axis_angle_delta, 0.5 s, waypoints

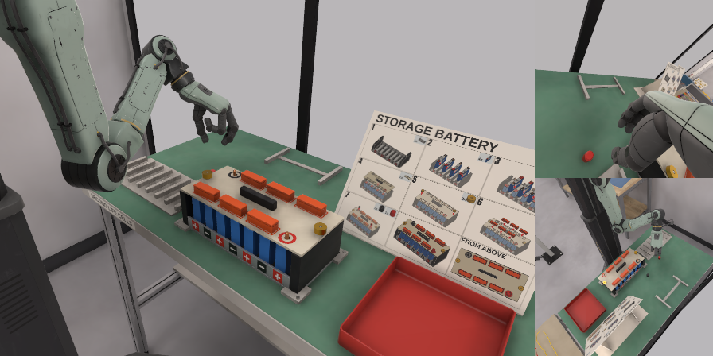R 478 29 1003, 1 -1 -100, 51 -86 1, 38, tips 19 28 149, 31 85 150, 8 85 149, -13 48 80. Base. Camera -206 -645 1414, 71 51 -49, 59 -81 2

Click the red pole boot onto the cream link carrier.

position: -0.4 2.4 -9.1; rotation: 0.06 0.08 -1.00 4.1; gripper: 3.8; thumb: 0.0 0.0 0.0; index: 0.0 -0.1 0.0; middle: 0.0 0.0 0.0; ring: 0.0 0.0 0.0
base: 0.0 0.0 0.0
